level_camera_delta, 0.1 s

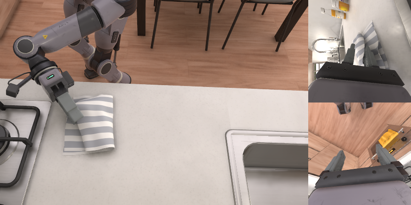R -545 367 854, 0 100 0, 69 0 -73, 94. L -182 546 285, 59 41 -70, -28 91 30, 30. Camera 972, 3 85 52, 100 -3 0

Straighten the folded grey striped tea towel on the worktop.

L493496503498499504500
